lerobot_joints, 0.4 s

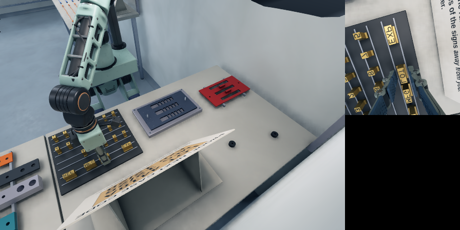R joints -11 43 -44 93 34 58 46, 531 -178 34, 0 -1 -100, 100 0 0, 28. Torso joints 313. Base. Camera 920 -140 618, -54 36 -76, 54 84 1
{"j1.pos": -10.9, "j2.pos": 43.0, "j3.pos": -44.0, "j4.pos": 93.2, "j5.pos": 33.6, "j6.pos": 57.6, "j7.pos": 46.0, "grip.pos": 20, "t1.pos": 312.8, "forward.pos": 0.0, "left.pos": 0.0, "turn_left.pos": 0.0}

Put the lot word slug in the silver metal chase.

{"j1.pos": -10.9, "j2.pos": 43.1, "j3.pos": -44.0, "j4.pos": 93.1, "j5.pos": 33.6, "j6.pos": 57.6, "j7.pos": 46.0, "grip.pos": 8, "t1.pos": 312.8, "forward.pos": 0.0, "left.pos": 0.0, "turn_left.pos": 0.0}
